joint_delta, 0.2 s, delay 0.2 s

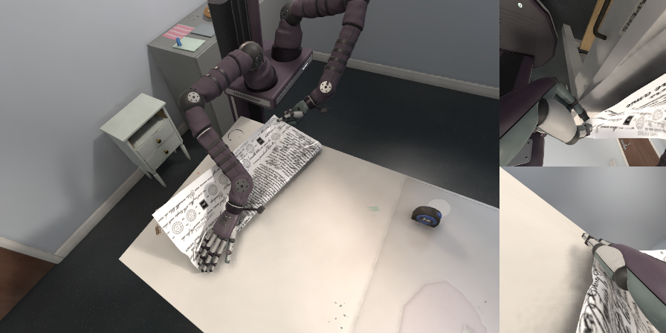R joints 102 66 60 89 -152 58 115, 352 -872 858, 4 -33 -94, 2 -94 33, 33, tips 62 118 83, 27 160 110, 4 174 113, -19 164 105, -41 136 96. L joints -16 69 27 105 34 32 66, 250 -293 936, -56 -82 12, 21 0 98, 0, tips 13 -34 140, 16 -42 141, 7 -38 65, -9 -36 58, -23 -35 52. Torso joints 595. Camera 664 -994 1754, -40 42 -81, 83 54 -13

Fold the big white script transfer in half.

R494506497481516481486499t499500500i500499501m501498503r501497507l499500500 L503499500503499501498500t503489497i501509496m500500500r500500500l500500501
